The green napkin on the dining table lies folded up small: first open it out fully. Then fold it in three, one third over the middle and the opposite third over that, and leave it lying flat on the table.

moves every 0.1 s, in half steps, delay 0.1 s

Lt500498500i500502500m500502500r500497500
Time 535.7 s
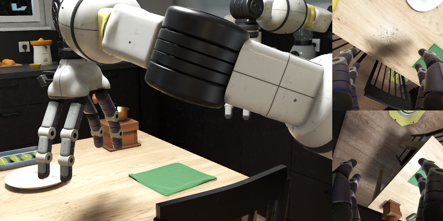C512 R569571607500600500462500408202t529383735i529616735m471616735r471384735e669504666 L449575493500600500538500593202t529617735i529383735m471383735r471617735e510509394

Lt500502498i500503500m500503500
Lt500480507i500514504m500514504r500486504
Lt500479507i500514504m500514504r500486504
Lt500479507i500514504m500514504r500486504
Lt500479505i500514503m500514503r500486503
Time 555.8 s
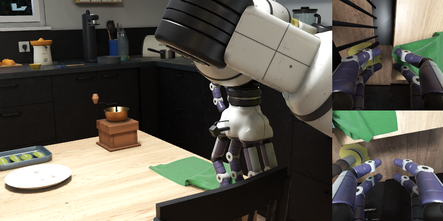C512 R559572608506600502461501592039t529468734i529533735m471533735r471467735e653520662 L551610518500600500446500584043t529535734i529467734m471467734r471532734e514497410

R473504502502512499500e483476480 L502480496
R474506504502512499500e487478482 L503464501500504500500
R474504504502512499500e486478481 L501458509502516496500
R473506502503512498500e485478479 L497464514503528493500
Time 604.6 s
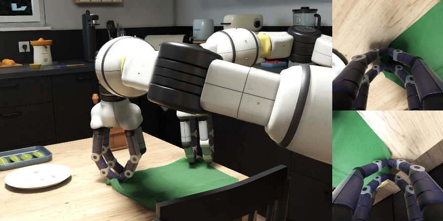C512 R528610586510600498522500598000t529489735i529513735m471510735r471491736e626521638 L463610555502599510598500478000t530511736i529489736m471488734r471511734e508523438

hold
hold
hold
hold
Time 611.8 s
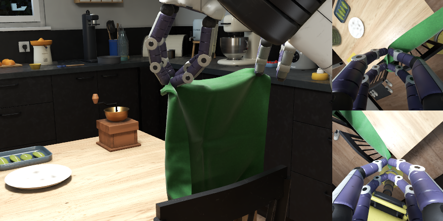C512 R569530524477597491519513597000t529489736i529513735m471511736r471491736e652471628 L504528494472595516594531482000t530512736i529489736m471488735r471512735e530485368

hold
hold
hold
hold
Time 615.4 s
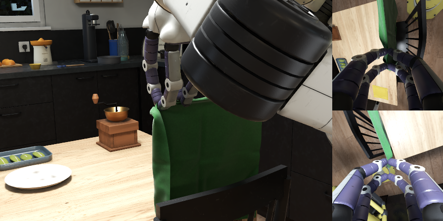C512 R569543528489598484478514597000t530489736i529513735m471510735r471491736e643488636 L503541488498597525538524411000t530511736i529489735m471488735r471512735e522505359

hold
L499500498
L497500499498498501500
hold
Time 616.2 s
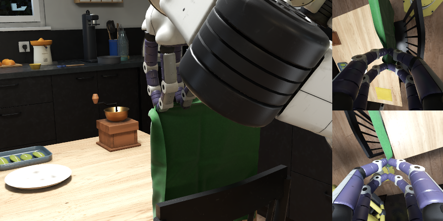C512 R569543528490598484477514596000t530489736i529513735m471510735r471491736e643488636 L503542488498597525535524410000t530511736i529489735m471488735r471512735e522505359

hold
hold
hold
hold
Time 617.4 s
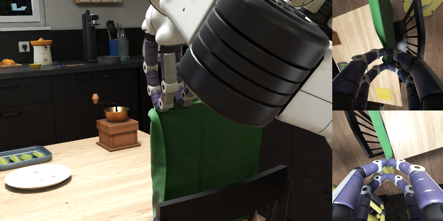C512 R569543528490598484477514596000t530489736i529513735m471510735r471491736e643488636 L503542488498597525535524410000t530511736i529489735m471488735r471512735e522505359

hold
hold
hold
hold
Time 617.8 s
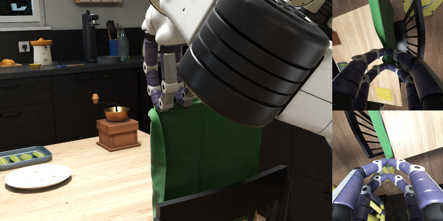C512 R569543528490598484477514596000t530489736i529513735m471510735r471491736e643488636 L503542488498597525535524410000t530511736i529489735m471488735r471512735e522505359

hold
hold
hold
hold
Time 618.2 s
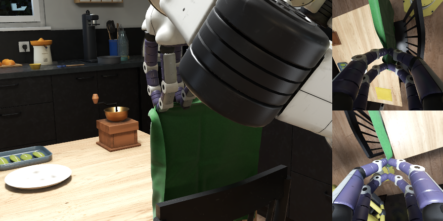C512 R569543528490598484477514596000t530489736i529513735m471510735r471491736e643488636 L503542488498597525535524410000t530511736i529489735m471488735r471512735e522505359

R501518502e503502505 L498516501e502498496
R499536505e502512511 L497534502e500506493
R496550509e499522517 L493548504e497516495
R495556510e497526518 L492554507e494520494
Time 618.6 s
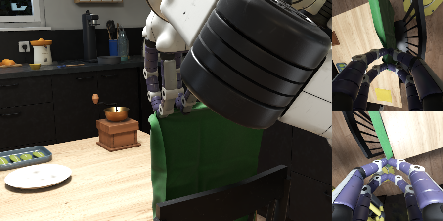C512 R568548529490598484477513596000t530489736i529513735m471510735r471491736e643489637 L503546489498597525535524410000t530511736i529489735m471488735r471512735e522506359

R493564516e497530523 L493562511e492522498
R491570520e498536524 L490570515e491522501
R487578529e499542529 L485578521e489524505
R483582534e500546531 L483578526e486524511
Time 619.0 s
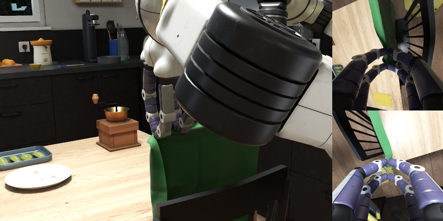C512 R566565533490598484477513596000t530489736i529513735m471510735r471491736e642498642 L501563492498597525535524409000t530511736i529489735m471488735r471512735e519512359

R477578540e501544529 L481576535e484522519
R476574545e503544528 L480574540500498500500e482518528
R472566550502508499500e501534521 L473568549497486499500
R468560552504514495500e496524509 L470562558496474498500
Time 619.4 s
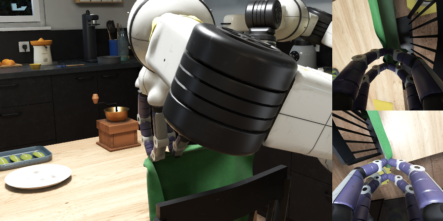C512 R561579541490598484478514596000t530489736i529513735m471510735r471491736e641505647 L497577499499597524537523410000t530511736i529489735m471488735r471512735e516515363

R463554555508516493500 L466556567496468498500
R461548559508516493500 L463552569498468497500
R458538563509518495500 L462542572498468497500
R458532565507518496500 L461536578498466497500e484494585
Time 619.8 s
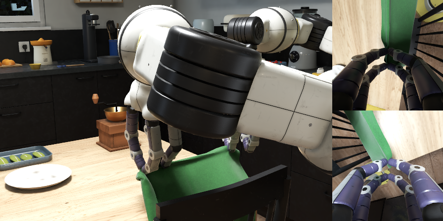C512 R553590553495599488489511599000t530489736i529513735m471510735r471491736e640511648 L489589514499598520557517420000t530511736i529489735m471488734r471512735e511515379

R456528566507516496500 L458530577498468497500e487492587
R453524568509516495500 L456526578498468497500e490496588
R451518569508518493500 L453522580501468497500e493498589
R452516571508518493500 L452518583501468497500e496504589
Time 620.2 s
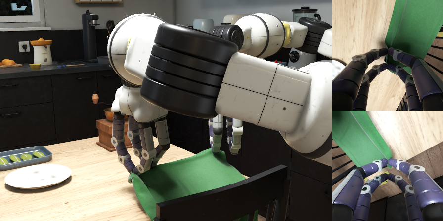C512 R544596567500600493502507600000t529489736i529513735m471510735r471491736e637514647 L480595530500599516575510435000t530511736i529489735m471488734r471512735e508514400

R452512571507516496500 L454512582501468497500e498508590
R453508568507516496500 L453510580502466499500e503506590
R452506571507516496500 L450508579502466499500e507506589
R450506572509516495500 L450506579502468499500
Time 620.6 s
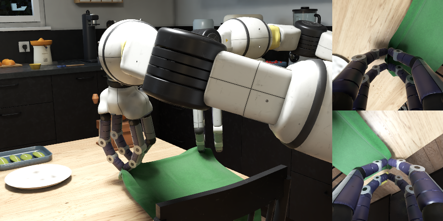C512 R534598583506600495514504599000t529489736i529513735m471510735r471491736e633516644 L470598548503599515589504455000t530511736i529489735m471488734r471512735e507516421

R452508571507512496500 L452508576503476501500
R453508566506508499500 L455510569502482503500
R461510556 L461512556
R471510545 L472508543
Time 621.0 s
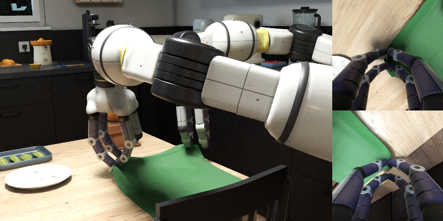C512 R524600597511599496522502598000t529489736i529513735m471510735r471491736e627520639 L460600563504599515595500469000t530511736i529489735m471488734r471512735e510521443

R485504525 L486504523
R495500508505502504500
hold
Rt500521490i500472487m500472486r500529485 Lt500479490i500529486m500525488r500474488
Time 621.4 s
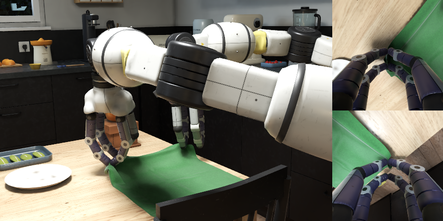C512 R521601602509600497522501597000t529489736i529513735m471510735r471491736e626521638 L457601567502599515595503470000t530511736i529489735m471488734r471512735e512523451

Rt500515493i500480491m500479490r500521490 L499500503t500485493i500521491m500518492r500482492
R500500500t500513494i500482493m500482492r500519492 Lt500486494i500519492m500515493r500485493
hold
Rt500514494
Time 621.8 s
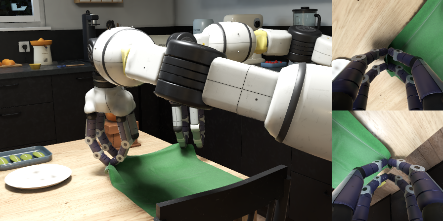C512 R521601602509600498522500597000t529489736i529513735m471511736r471491736e627521638 L457600567501599516595504470000t530511736i529489736m471488735r471513735e512522450

hold
hold
hold
hold
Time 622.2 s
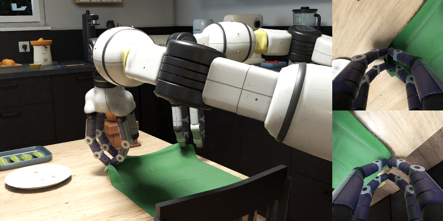C512 R521601602509600498522500597000t529489736i529513735m471511736r471491736e627521638 L457600567501599516595504470000t530511736i529489736m471488734r471513735e512522450

hold
R494510509 L494508509
R489520516 L489520516
R489532516 L490532515i500521491m500517493r500483493
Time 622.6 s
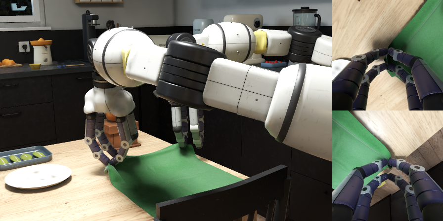C512 R520602603509600498522500597000t529489736i529513735m471511736r471491736e626521638 L456601568501599516595504470000t530511736i529489736m471488734r471513735e512523451

R495534510e499510503 L495536508t499483492i500524489m500520491r500479491
R496528505501498502500t500515493i500481491m500480491r500521490 L496528505t499481491i500527487m500523489r500476489
R496520505t500517492i500477490m500477489r500524488 L497520507i500526488m500522490r500478490
R495514510t500516493i500479491m500478490r500523489 L495514510t500486494i500519492m500515494r500484494
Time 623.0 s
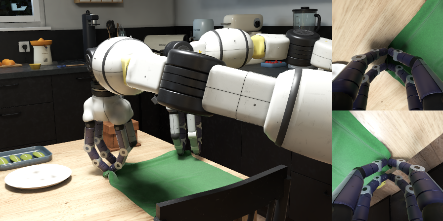C512 R519608605509600498522500598000t529489736i529513735m471511736r471491736e625524638 L455608570502599516595503470000t530511736i529489736m471488734r471512735e512527455

R492506514t500514494i500482492m500482492r500519491 L493508511
R495502510t500515494i500481492m500480491r500521491 L494502509t500485493i500521491m500517492r500483492
Lt500484492i500522490m500519491r500481491
Rt500516493i500479491m500478490r500522490 Lt500483492i500524489m500520491r500480491
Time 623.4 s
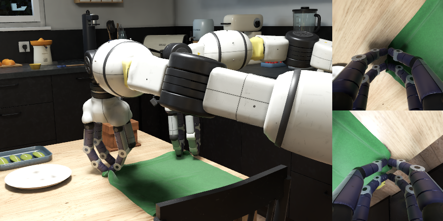C512 R518610607509600498522500598000t529489736i529513735m471511736r471491736e625525638 L454609572502599515595503470000t530512736i529489736m471488735r471512735e513529458

Rt500518491i500476489m500475488r500526487 Lt500480491i500527487m500523489r500477489
Rt500520490i500473487m500472486r500529485 Lt500478489i500530485m500526487r500473487
Rt500524488i500468484m500468483r500533482 Lt500479489i500529485r500474487
Rt500526487i500465482m500465481r500536480 L496502500t500492494i500513492m500511493r500488493
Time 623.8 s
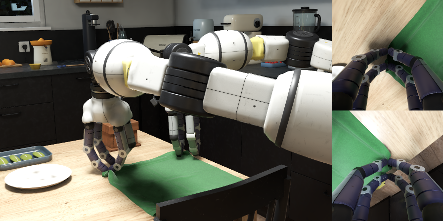C512 R518610607508600498522500598000t529489736i529513735m471510736r471491736e625525638 L454609572501599515595504470000t530511736i529489735m471488734r471512734e513529458

L492502502t500509498i500492498m500492499r500508499
L492500502t499517499i500481499m500482500r500517500
L492500502t499519501i500479501m500480502r500519502
L495498503t500511501i500485502m500487502r500513502
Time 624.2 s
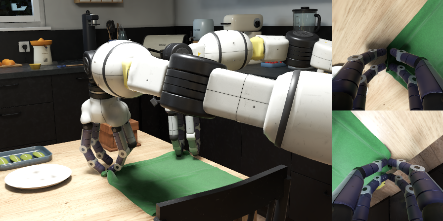C512 R518610607508600498522500598000t529489736i529513735m471510735r471491736e625525638 L453610572501599516595503470020t529524734i529479733m471478733r471522733e514529459

L495500503t500503500i500495501m500496501r500507501
L494502501t500499500
L492502502i500501500
L492502502
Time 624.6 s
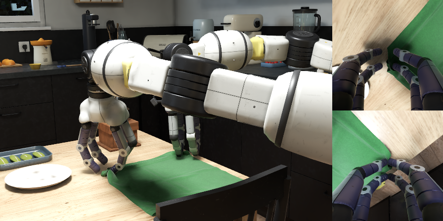C512 R518610607508600498522500598000t529489736i529513735m471510735r471491736e625525638 L451609573502599516595503470035t529530735i529470735m471470735r471531734e514530461

L492502502
L492502502
L494496501r500499500
L497480499
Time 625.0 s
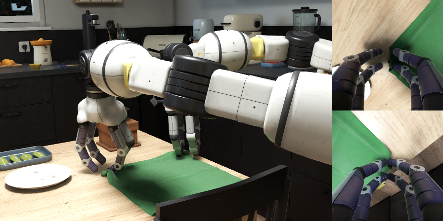C512 R518610607508600498522500598000t529489736i529513735m471510735r471491736e625525638 L450609573502599515595503470034t529530735i529470735m471470735r471532735e515531463

L500464493500498500500r500498500
L502456485498492501500
L502460480496484500500
L501468478493478500500
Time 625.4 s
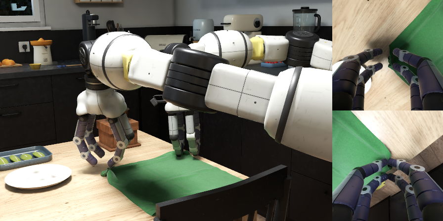C512 R518610607508600498522500598000t529489736i529513735m471510735r471491736e625525638 L450601570500599514597504476034t529530735i529470735m471470735r471530735e515525460

L499474475490472499500e509472504
L500478472489470497500
L499480471489470497500
L497486469489470497500
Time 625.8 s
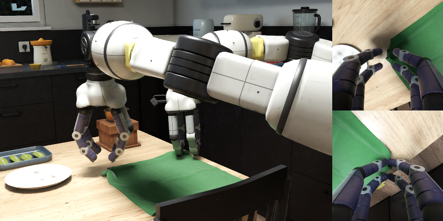C512 R518610607508600498522500598000t529489736i529513735m471510735r471491736e625525638 L450596565499600508600502495034t529530735i529470735m471470735r471530735e516521460

L499488468489470497500
L501490467491470496500
L500492469492474498500
L500496484495488499500
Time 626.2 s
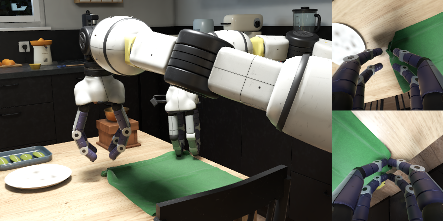C512 R518610607508600498522500598000t529489736i529513735m471510735r471491736e625525638 L450594558499600502598501519034t529530735i529470735m471470735r471530735e517519459

hold
hold
hold
L518498491500480500500t500498499i500502499m500503499r500498499
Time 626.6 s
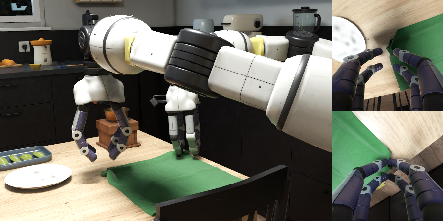C512 R518610607508600498522500598000t529489736i529513735m471510735r471491736e625525638 L450593556500600500598500521034t529530735i529470735m471470735r471530735e517518460

L540494481502458499500t500493498i500509497m500510497r500491497
L556490473503444501500t500497499i500504499m500505498r500496499
L564490471503436501500t500492498i500511497m500512497r500489497e491452419
L570490469504434500500t500500501i500500501m500500501r500500501e495450426
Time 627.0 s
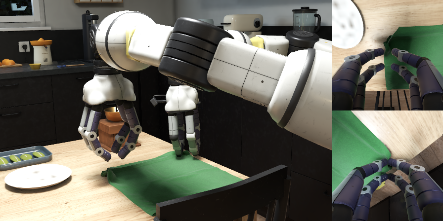C512 R518610607508600498522500598000t529489736i529513735m471510735r471491736e625525638 L459592552498600500585502553024t529525733i529476733m471477733r471524733e514513449

L573490470505434497500t500495499i500507498m500507498r500493498e499456433
L576492471504432495500t500505502i500494503m500493503r500506503
L578494471502434496500
L579494473501434497500
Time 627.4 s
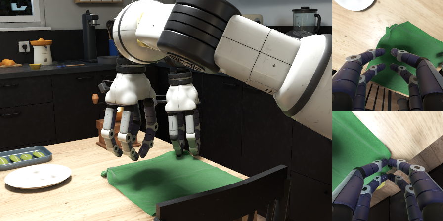C512 R518610607508600498522500598000t529489736i529513735m471510735r471491736e625525638 L474591546495600502547501588020t529524734i529478733m471478733r471522733e515502434

L581496472501434497500e515458467
L583496475501434497500m500499500r500501500e520454476
L586496476501436497500i500499500e523454484
L590498478501434497500e526454489
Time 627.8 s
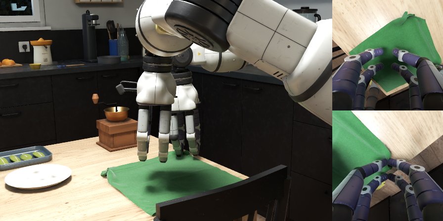C512 R518610607508600498522500598000t529489736i529513735m471510735r471491736e625525638 L492590540492600500498499600027t529527735i529474735m471474735r471526735e518491426

L590500478498434497500e528454497
L595502480498432497500
L594502485496434498500
L598506485496432498500
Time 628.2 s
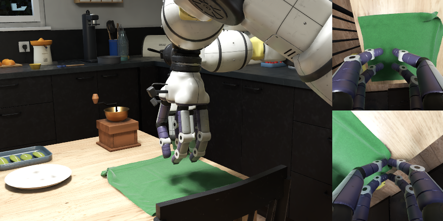C512 R518610607508600498522500598000t529489736i529513735m471510735r471491736e625525638 L512590536492600497448498586028t529527735i529473735m471474735r471527735e525480424

L597508490496434498500e542452523
L598512492496436498500
L597512495496436498500
L594518497498442497500
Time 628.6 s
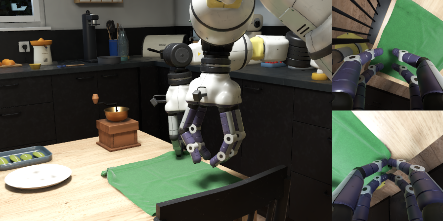C512 R518610607508600498522500598000t529489736i529513735m471510735r471491736e625525638 L533592533494599492413499549028t529527735i529473735m471474735r471527735e535469428

L588524503498452497500
L572530503498472497500e527484533
L551528504
L529518501
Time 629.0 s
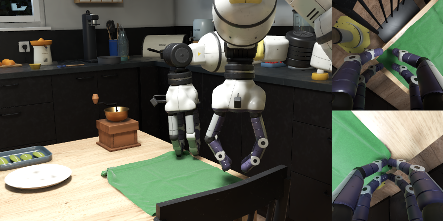C512 R518610607508600498522500598000t529489736i529513735m471510735r471491736e625525638 L550598534496599489402498521028t529527735i529473735m471474735r471527735e544462436

hold
hold
hold
L504520495
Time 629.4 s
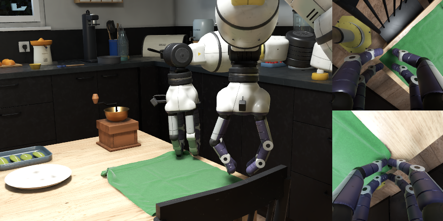C512 R518610607508600498522500598000t529489736i529513735m471510735r471491736e625525638 L553599534497599490402500522028t529527735i529473735m471474735r471527735e544462438

L510540489
L508548490
L504540495
L502528499
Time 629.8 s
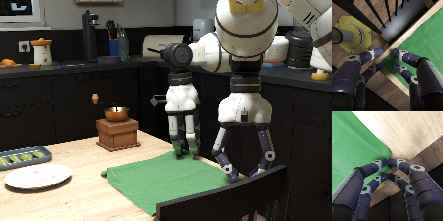C512 R518610607508600498522500598000t529489736i529513735m471510735r471491736e625525638 L554607532498599489402500522028t529527735i529473735m471474735r471527735e543464439

L502520499
L500510500
hold
Lm500499500
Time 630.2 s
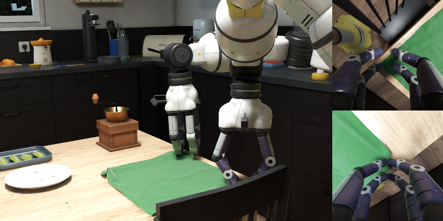C512 R518610607508600498522500598000t529489736i529513735m471510735r471491736e625525638 L554610532498599490402500522028t529527735i529473735m471474734r471526734e542465441

hold
Lt500495500i500506500m500504500r500496500
L496504500
L494504501t500495500i500506500r500496501
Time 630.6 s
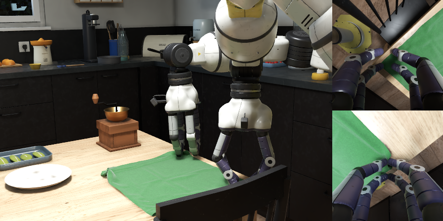C512 R518610607508600498522500598000t529489736i529513735m471510735r471491736e625525638 L554610532498599490402500522023t529524735i529476735m471475734r471525734e542465440

L494504501t500495500i500506500m500504500r500496500
L494504501t500495500i500506500m500504500r500496500
L494504501t500495500i500506500m500504500r500496500
L493504500t500495500i500506500m500504501r500496501
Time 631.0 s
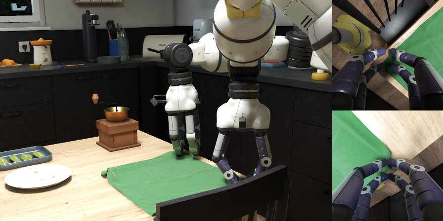C512 R518610607508600498522500598000t529489736i529513735m471510735r471491736e625525638 L553610532498599490402500522009t529518735i529483735m471479734r471520734e541466440

L491504501t500495500i500506500m500504501r500496501
L491504501t500495500i500506499m500505500r500496500
L491504501t500495500i500506500m500506500r500495500
L494504501t500495500i500506500m500506500r500495500
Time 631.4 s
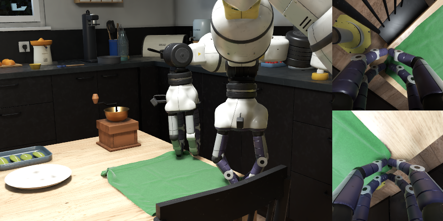C512 R518610607508600498522500598000t529489736i529513735m471510735r471491736e625525638 L552610533498600490402500522000t529512735i529489735m471484735r471514734e540466440

L496504500t500494499m500505500r500496500
Lt500493499m500505500r500495500
Li500506498m500506500r500495500
Lr500494500
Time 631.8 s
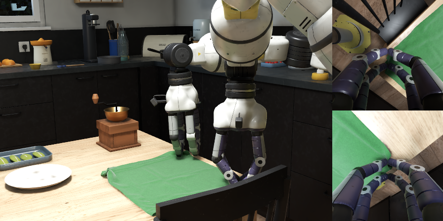C512 R518610607508600498522500598000t529489736i529513735m471510735r471491736e625525638 L551610533498600490402500522000t529510736i529489737m471487735r471511735e540467440

R500498500 L497502499i500507497m500504499r500497499
R500480500 L497484499t500486494i500519492m500515493r500485493
R500456500 L500458500t500478489i500531484m500527486r500473486
R500434500 L500434500t500473486i500539479m500535481r500465481e519474481
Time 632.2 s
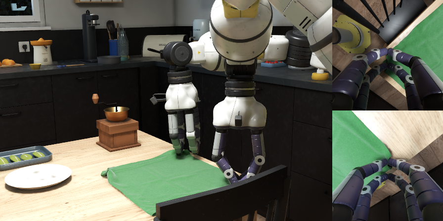C512 R518607607508600498522500598000t529489736i529513735m471510735r471491736e625525638 L551607533498599490402500522000t529509736i529489737m471488736r471511736e541466439

R500432500 L500430500
R500458500 L500458500
L500488500
hold
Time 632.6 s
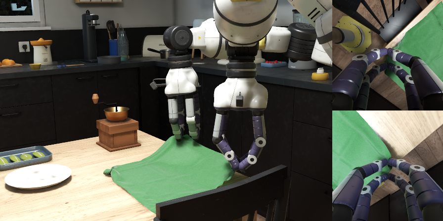C512 R518595607508600498522500598000t529489736i529513735m471510735r471491736e625519636 L551596533498599490402500522000t529508736i529489737m471488735r471510735e544461435

Rt500523488i500468484m500468483r500533482
Rt500518492i500476489m500475488r500525488
Rt500513494i500482493m500482492r500519492 Lr500468483
hold
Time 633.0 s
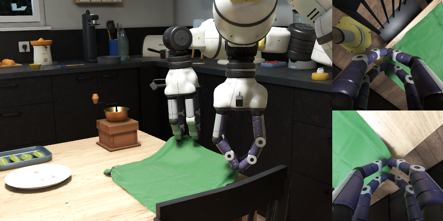C512 R518596607508600498522500598000t529489736i529513735m471510736r471491736e625519636 L551596533498599490402500522000t529508736i529489737m471488735r471508734e544462435

hold
Rt500514494
hold
hold
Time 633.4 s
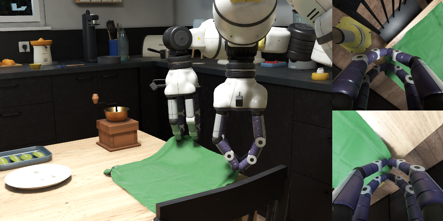C512 R518596607508600498522500598000t529489736i529513735m471511736r471491736e625519636 L551596533498599490402500522000t529508736i529489737m471488735r471508734e544462435

hold
hold
hold
hold
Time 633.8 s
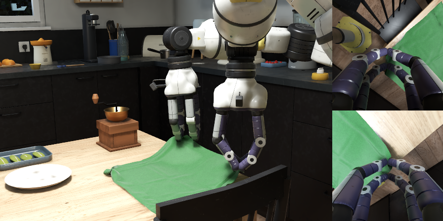C512 R518596607509600498522500598000t529489736i529513735m471511736r471491736e625519636 L551596533498599490402500522000t529508736i529489737m471488735r471508734e544462435

hold
hold
hold
hold
